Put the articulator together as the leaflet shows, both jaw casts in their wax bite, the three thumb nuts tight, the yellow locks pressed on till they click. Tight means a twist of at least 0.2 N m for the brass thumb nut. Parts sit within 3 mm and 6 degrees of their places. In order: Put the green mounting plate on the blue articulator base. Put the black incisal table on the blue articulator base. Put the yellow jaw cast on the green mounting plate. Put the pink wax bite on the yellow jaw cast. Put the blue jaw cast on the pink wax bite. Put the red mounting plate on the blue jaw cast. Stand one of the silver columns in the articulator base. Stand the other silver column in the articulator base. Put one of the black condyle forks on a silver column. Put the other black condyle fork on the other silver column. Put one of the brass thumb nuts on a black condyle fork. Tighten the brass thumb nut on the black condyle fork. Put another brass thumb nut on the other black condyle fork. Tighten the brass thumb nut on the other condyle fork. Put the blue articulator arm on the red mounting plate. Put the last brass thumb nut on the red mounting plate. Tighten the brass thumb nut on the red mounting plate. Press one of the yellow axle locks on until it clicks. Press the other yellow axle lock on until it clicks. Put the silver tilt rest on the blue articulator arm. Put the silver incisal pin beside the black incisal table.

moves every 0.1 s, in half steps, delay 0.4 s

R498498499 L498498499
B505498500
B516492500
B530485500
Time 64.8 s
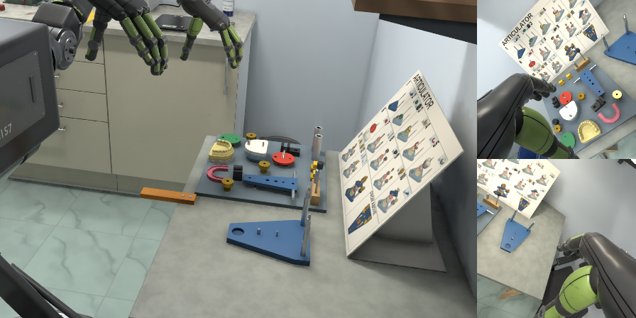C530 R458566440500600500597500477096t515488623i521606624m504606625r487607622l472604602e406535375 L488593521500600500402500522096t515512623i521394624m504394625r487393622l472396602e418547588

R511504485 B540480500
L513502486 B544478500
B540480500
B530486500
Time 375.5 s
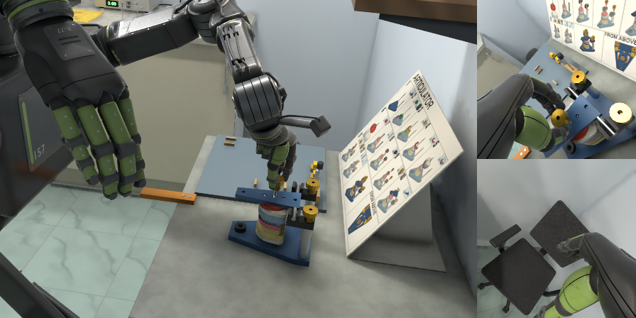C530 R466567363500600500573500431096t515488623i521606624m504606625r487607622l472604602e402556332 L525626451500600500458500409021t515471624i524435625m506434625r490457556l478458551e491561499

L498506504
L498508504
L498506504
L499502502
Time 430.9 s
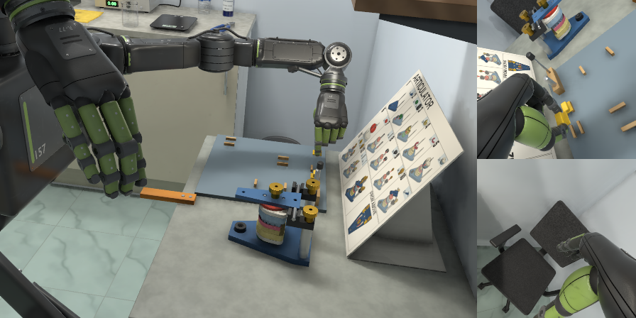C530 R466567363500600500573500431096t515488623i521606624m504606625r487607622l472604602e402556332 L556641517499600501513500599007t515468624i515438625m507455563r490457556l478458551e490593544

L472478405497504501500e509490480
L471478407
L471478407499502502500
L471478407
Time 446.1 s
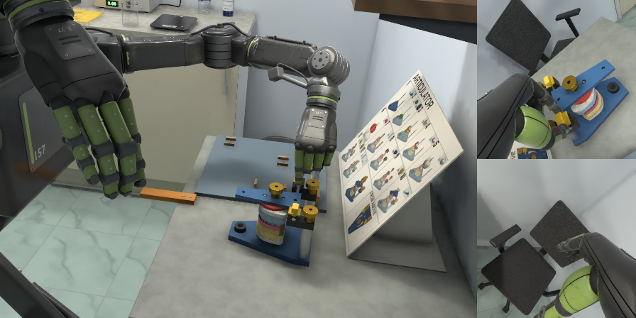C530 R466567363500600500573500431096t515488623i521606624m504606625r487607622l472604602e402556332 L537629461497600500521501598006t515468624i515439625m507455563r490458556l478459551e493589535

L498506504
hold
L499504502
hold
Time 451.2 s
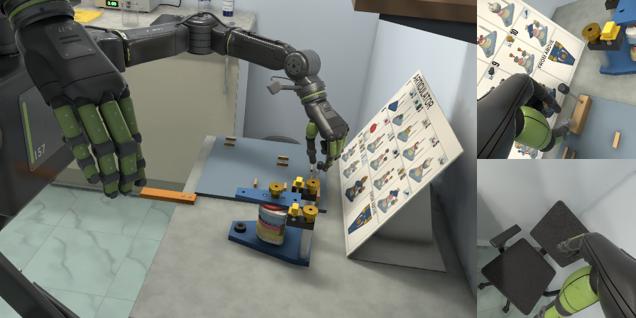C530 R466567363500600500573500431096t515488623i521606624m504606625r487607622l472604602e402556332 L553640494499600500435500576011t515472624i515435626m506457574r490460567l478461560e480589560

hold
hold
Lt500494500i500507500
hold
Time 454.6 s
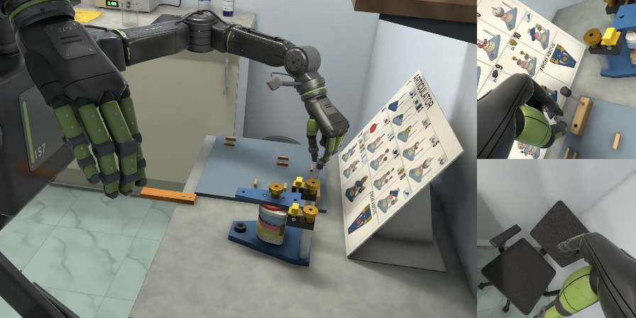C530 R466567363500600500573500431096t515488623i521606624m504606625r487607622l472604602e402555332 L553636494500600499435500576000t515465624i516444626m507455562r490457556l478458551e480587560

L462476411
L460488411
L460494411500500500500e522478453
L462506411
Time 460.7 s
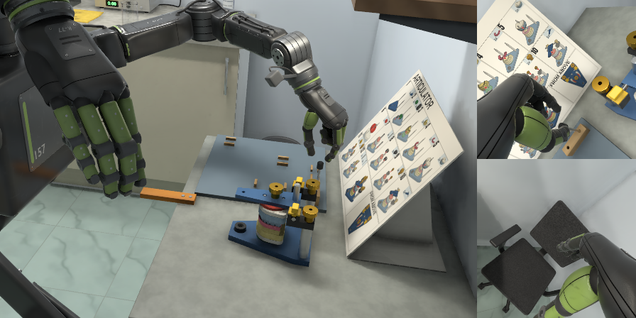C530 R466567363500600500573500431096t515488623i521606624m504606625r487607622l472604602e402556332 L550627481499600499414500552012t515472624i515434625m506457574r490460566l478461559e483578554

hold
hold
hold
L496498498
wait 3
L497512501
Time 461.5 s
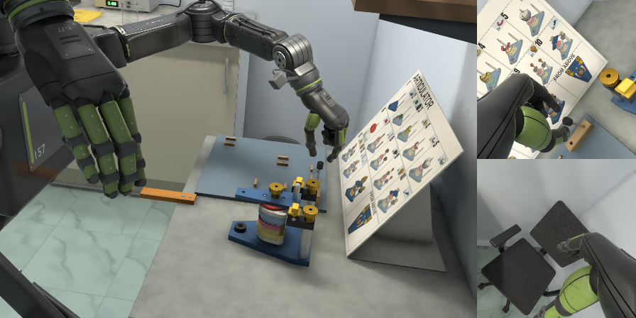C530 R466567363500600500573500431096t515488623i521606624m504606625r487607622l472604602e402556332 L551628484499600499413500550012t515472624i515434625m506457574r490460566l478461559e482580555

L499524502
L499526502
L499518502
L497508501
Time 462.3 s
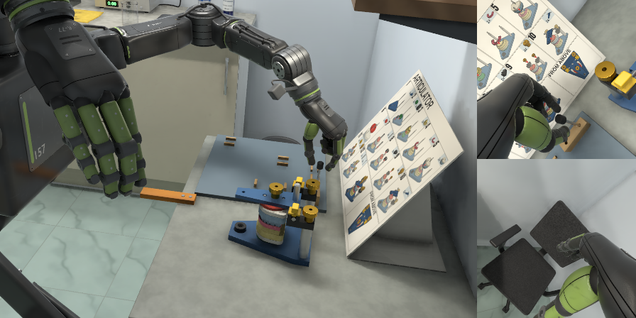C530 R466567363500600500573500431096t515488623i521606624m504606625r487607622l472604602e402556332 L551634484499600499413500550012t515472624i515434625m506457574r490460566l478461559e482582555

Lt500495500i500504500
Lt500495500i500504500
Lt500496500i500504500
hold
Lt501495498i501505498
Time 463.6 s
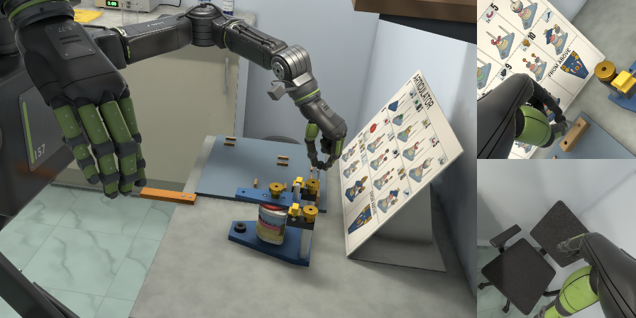C530 R466567363500600500573500431096t515488623i521606624m504606625r487607622l472604602e402556332 L551634483499600499413500550001t515464624i516441625m506456571r490460563l479460557e482582555

L497492501
L497482501m500500497l500499498
L497470501m500500497r499499499l500499498
L497462501
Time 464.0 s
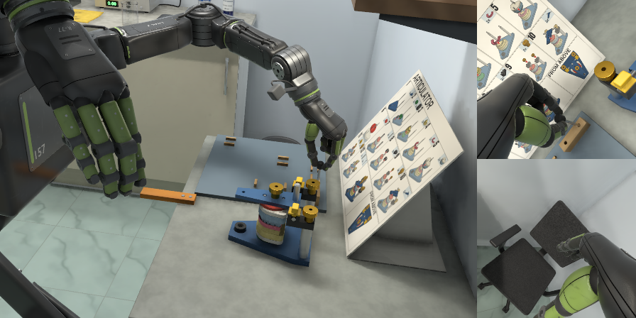C530 R466567363500600500573500431096t515488623i521606624m504606625r487607622l472604602e402556332 L551634483499600499413500550001t514464624i516441625m506456567r490460559l479460554e482582555

L497464501t503487496m500499499r500499499
L497472501
L498484499
L500494500r499498499
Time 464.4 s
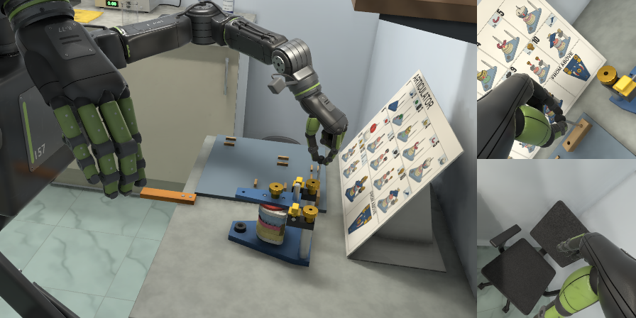C530 R466567363500600500573500431096t515488623i521606624m504606625r487607622l472604602e402556332 L551630484499600499413500550001t515464624i516441625m506456563r490459557l478459551e482581555

hold
hold
L481490489e498488499
L463478476
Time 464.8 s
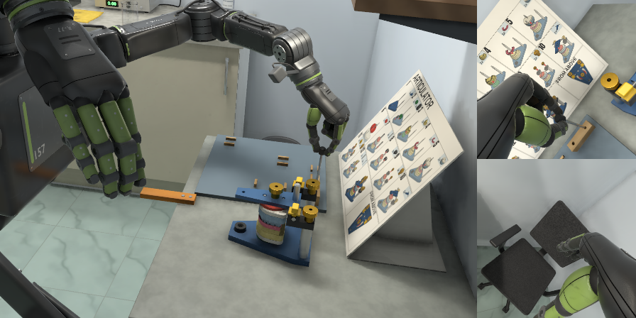C530 R466567363500600500573500431096t515488623i521606624m504606625r487607622l472604602e402556332 L551625483499600499413500550001t515464624i516441625m506455563r490458556l478458551e482579555

L445466463
L429460453
L421456447
L420456445502500501500
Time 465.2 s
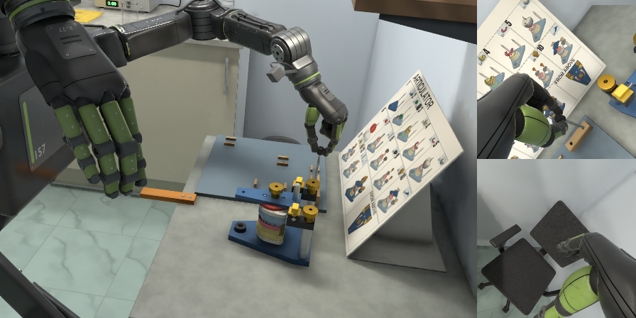C530 R466567363500600500573500431096t515488623i521606624m504606625r487607622l472604602e402556332 L549624482499600499413500550001t515464624i516441625m506455563r489457556l478458551e482578555

L422458445e503458475
L422458445e505460471
L421458447e505460467
L425464449
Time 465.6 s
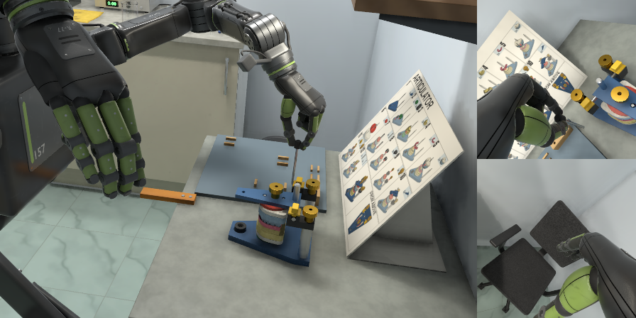C530 R466567363500600500573500431096t515488623i521606624m504606625r487607622l472604602e402556332 L533615471500600499413500550001t515464624i516441625m506455563r489457556l478458551e481573554

L441484461
L461502475
L481506489
hold
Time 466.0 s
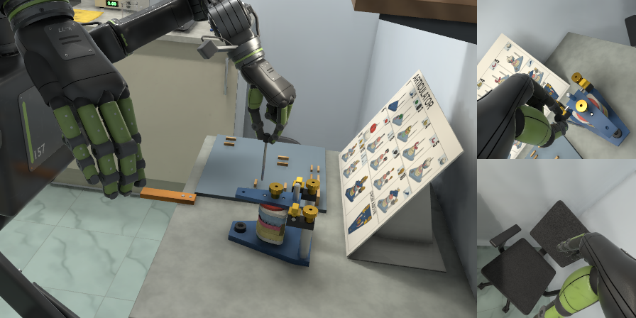C530 R466567363500600500573500431096t515488623i521606624m504606625r487607622l472604602e402555332 L516606459500600500413500550001t515464624i516441625m506455563r489457556l478458551e482564548

hold
hold
hold
hold
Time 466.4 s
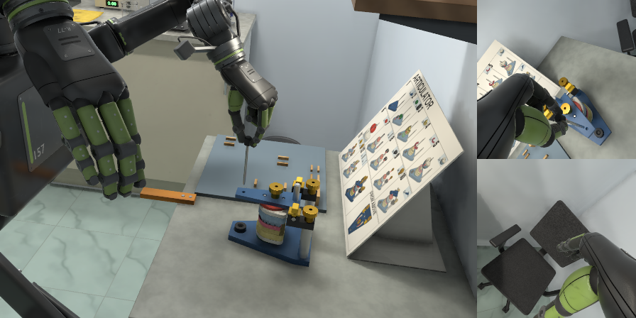C530 R466567363500600500573500431096t515488623i521606624m504606625r487607622l472604602e402556332 L509606454499600500413499550001t515464624i516441625m506455563r489457556l478458551e483561543

Lt503486495
L498500504
L498504504
L499508502
L499510502
L499510502
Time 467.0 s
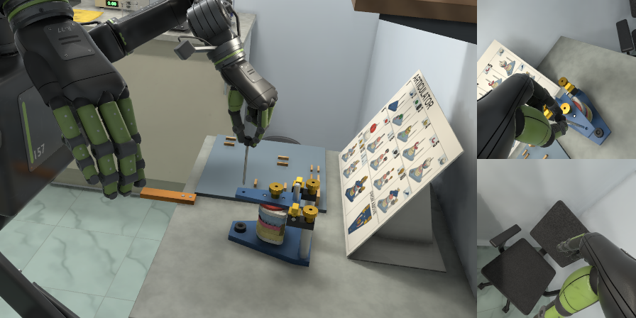C530 R466567363500600500573500431096t515488623i521606624m504606625r487607622l472604602e402556332 L509606454499600500413499550001t515464624i516441625m506455563r489457556l478458551e483561543

L498508504
L498506504
L499504502
L497504501
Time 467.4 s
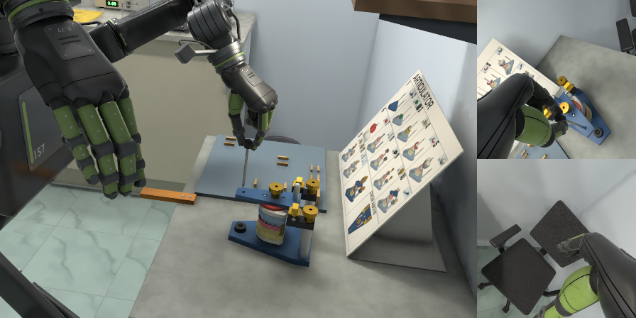C530 R466567363500600500573500431096t515488623i521606624m504606625r487607622l472604602e402556332 L510608454499600500413499550001t516464624i516440625m506455563r489457556l478458551e484562543

L497506501
L499508502
L499506502
hold
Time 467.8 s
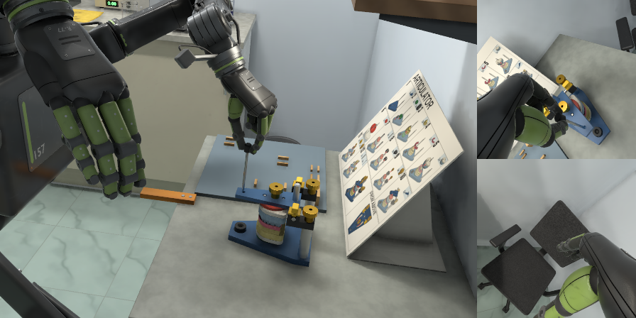C530 R466567363500600500573500431096t515488623i521606624m504606625r487607622l472604602e402556332 L510610454499600500413499550001t516464624i516440625m506455563r489457556l478458551e484563544

hold
hold
L496514503
L496530503
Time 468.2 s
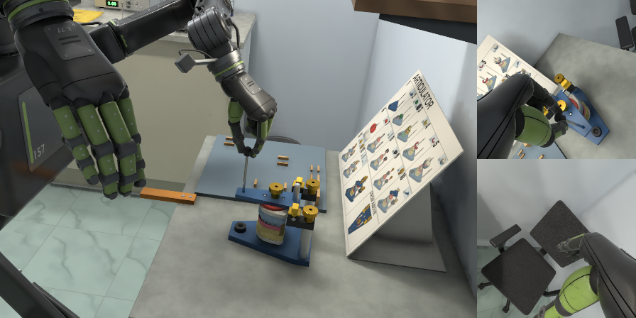C530 R466567363500600500573500431096t515488623i521606624m504606625r487607622l472604602e402556332 L510612454499600500413499550001t516464624i516440625m506455563r489457556l478458551e484564543

L498538504
L499540502
L499540502
L497540501e505514498
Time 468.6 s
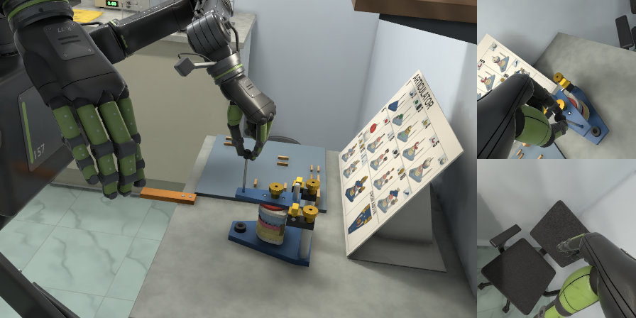C530 R466567363500600500573500431096t515488623i521606624m504606625r487607622l472604602e402556332 L509614454499600500413499550001t516464624i516440625m506455563r489457556l478458551e485564544

L497540501e505512498
L499536502
L499528502
L498520504
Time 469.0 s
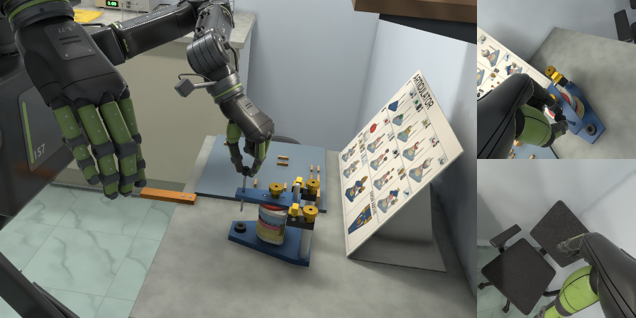C530 R466567363500600500573500431096t515488623i521606624m504606625r487607622l472604602e402556332 L509624454499600500413499550001t516464624i516440625m506455563r489457556l478458551e486569544

hold
L499500502
hold
hold
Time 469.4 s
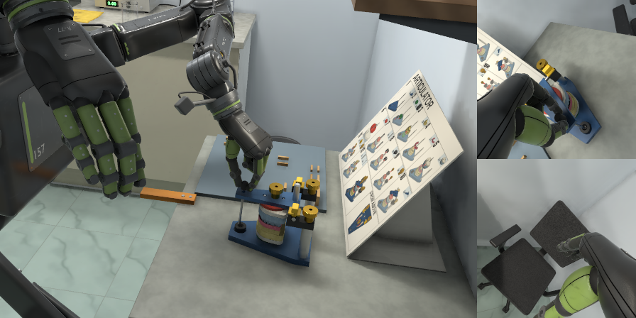C530 R466567363500600500573500431096t515488623i521606624m504606625r487607622l472604602e402555332 L509631454499600500413499550001t516464624i516440625m506455563r489457556l478458551e487572543

Lt501494498i501506498
Lt500499500i500500501
Lt500502500i500498500
Lt500504500i499496500
Lt500509499i499492499m500500502r500501502l500501501
Lt499509500m500500504r501504503l501503503
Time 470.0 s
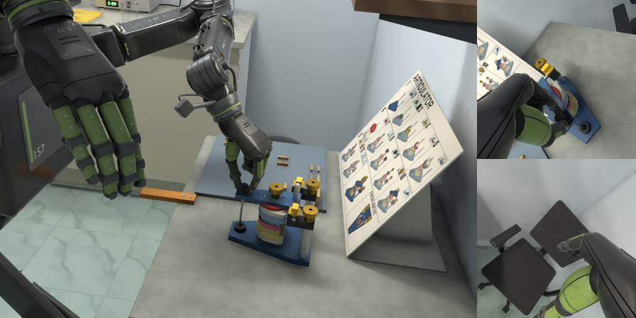C530 R466567363500600500573500431096t515488623i521606624m504606625r487607622l472604602e402556332 L509632454499600500413499550002t516464624i516440625m506455563r489457556l478458551e488573543

Lt499505500i499496500m500501504r500501505l501502505
Lm500501507r500501503
Lm500500504r500499505l500500502
Li500501500m500499504l500500502
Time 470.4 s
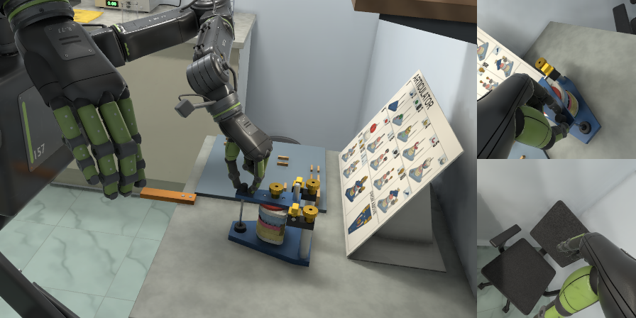C530 R466567363500600500573500431096t515488623i521606624m504606625r487607622l472604602e402556332 L509632454499600500413499550009t516469624i516436625m506455563r490457556l478459551e488573543

Lm500500502
Lm500500502r500500502l500500502
Lm500500502
Lm500500502r500501501l501500502
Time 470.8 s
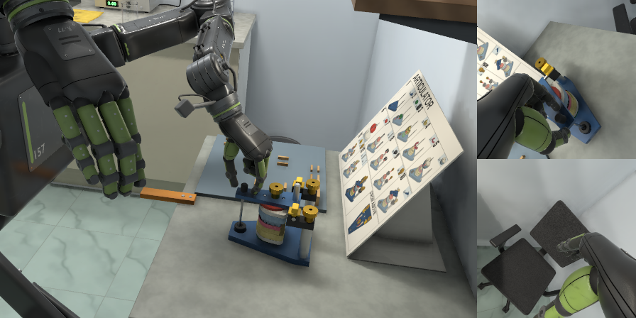C530 R466567363500600500573500431096t515488623i521606624m504606625r487607622l472604602e402555332 L509632454499600500413499550016t515474624i515431625m506456570r490459562l479461556e488573543

L497492501r500501501
L497482501
L494464508
L491442518
L482434538t500508500i500492500
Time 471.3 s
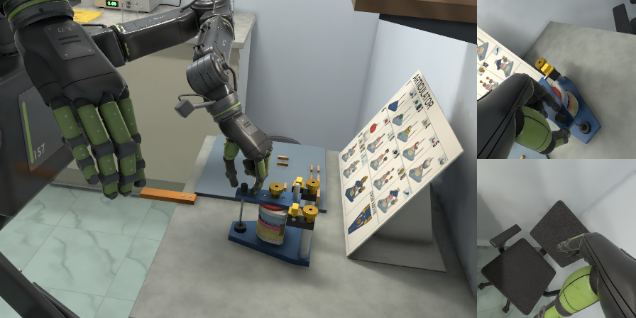C530 R466567363500600500573500431096t515488623i521606624m504606625r487607622l472604602e402555332 L509632454499600500413499550016t515474624i515431625m506456574r490459565l479461559e488573543

L468440567
L465454574e447488570
L473468562e456498557
L482480538e473504534
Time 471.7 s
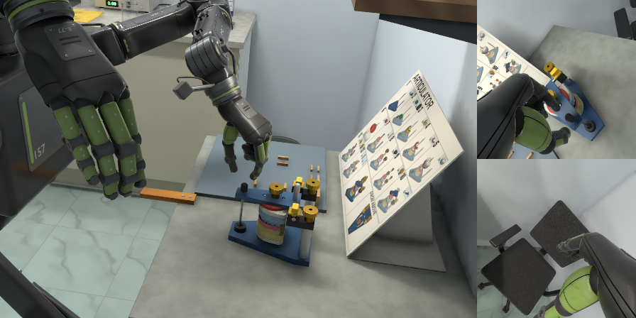C530 R466567363500600500573500431096t515488623i521606624m504606625r487607622l472604602e402556332 L508622456499600500413499550016t515475624i515431625m506456574r490460566l479461559e486570545

L493492514
L499498502
hold
hold
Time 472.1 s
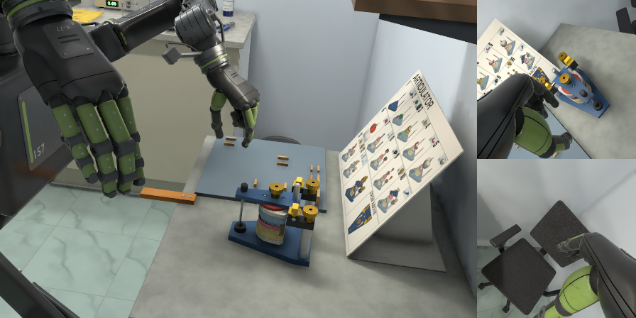C530 R466566363500600500573500431096t515488623i521606624m504606625r487607622l472604602e402556332 L502614470499600499413500550027t515482624i515424625m506456574r490460566l479461559e476568559

hold
hold
hold
hold
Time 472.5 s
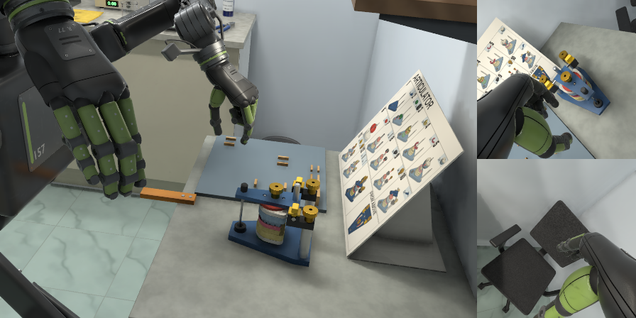C530 R466567363500600500573500431096t515488623i521606624m504606625r487607622l472604602e402556332 L502613471499600500413499550027t515482624i515424625m506456574r490460566l479461559e474568560

hold
hold
hold
hold
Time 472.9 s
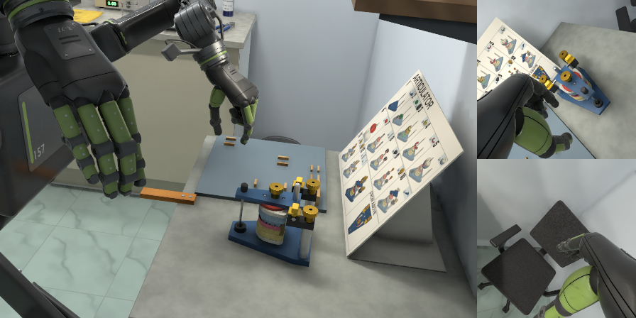C530 R466567363500600500573500431096t515488623i521606624m504606625r487607622l472604602e402556332 L502613471499600500413499550027t515482624i515424625m506456574r490460566l479461559e474568560

hold
hold
hold
hold
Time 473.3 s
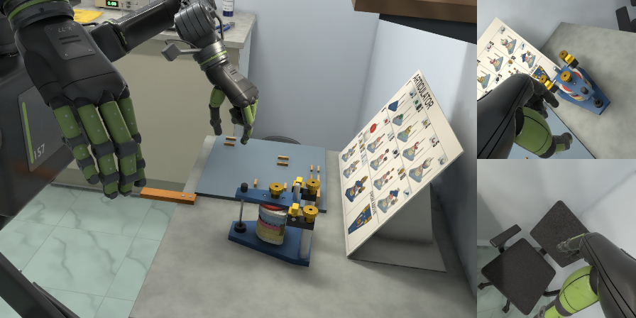C530 R466567363500600500573500431096t515488623i521606624m504606625r487607622l472604602e402556332 L502613471499600500413499550027t515482624i515424625m506456574r490460566l479461559e474568560

done
